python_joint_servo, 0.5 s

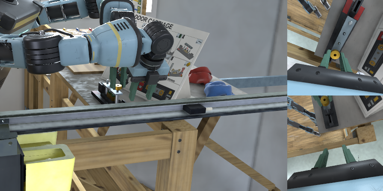R joints 124 32 -90 64 -63 95 -85, 594 -198 108, -18 33 -93, 88 48 0, 45. L joints 132 3 -99 77 108 -86 22, 507 -41 88, 0 0 -100, 76 65 0, 29. Torso joints 413. Base. Camera 674 -1553 555, -5 95 -31, 99 8 8
right.servo_j([2.169, 0.556, -1.574, 1.110, -1.107, 1.658, -1.475])
right.gripper.move(0.045)
left.servo_j([2.311, 0.055, -1.733, 1.339, 1.885, -1.501, 0.385])
left.gripper.move(0.029)
torso.move(0.413)
base.move(0.000, 0.000, 0.000)

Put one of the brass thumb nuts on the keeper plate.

left.servo_j([2.306, 0.056, -1.735, 1.341, 1.881, -1.497, 0.386])
left.gripper.move(0.000)
